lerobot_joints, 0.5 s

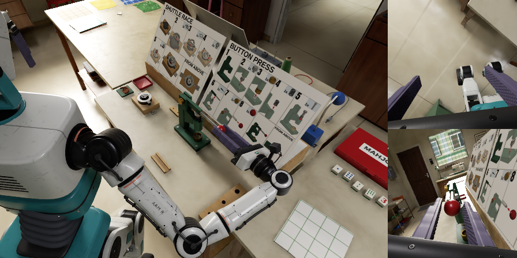R joints 145 140 -113 83 139 -97 -53, 281 -517 193, 71 70 0, 62 -64 -45, 41. L joints -23 140 50 102 138 -93 45, 379 225 343, 0 0 -100, 0 -100 0, 128. Torso joints 302. Base. Camera -284 -491 833, 65 8 -75, 12 -99 0
{"right_j1.pos": 145.3, "right_j2.pos": 140.5, "right_j3.pos": -113.4, "right_j4.pos": 82.9, "right_j5.pos": 139.0, "right_j6.pos": -96.8, "right_j7.pos": -53.1, "right_grip.pos": 32, "left_j1.pos": -22.7, "left_j2.pos": 140.5, "left_j3.pos": 50.0, "left_j4.pos": 101.5, "left_j5.pos": 137.6, "left_j6.pos": -93.1, "left_j7.pos": 45.1, "left_grip.pos": 100, "t1.pos": 301.6, "forward.pos": 0.0, "left.pos": 0.0, "turn_left.pos": 0.0}

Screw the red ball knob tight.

{"right_j1.pos": 145.0, "right_j2.pos": 140.5, "right_j3.pos": -113.6, "right_j4.pos": 82.9, "right_j5.pos": 139.3, "right_j6.pos": -96.6, "right_j7.pos": -87.9, "right_grip.pos": 32, "left_j1.pos": -22.8, "left_j2.pos": 140.4, "left_j3.pos": 50.0, "left_j4.pos": 101.8, "left_j5.pos": 137.5, "left_j6.pos": -92.9, "left_j7.pos": 45.2, "left_grip.pos": 100, "t1.pos": 302.7, "forward.pos": 0.0, "left.pos": 0.0, "turn_left.pos": 0.0}
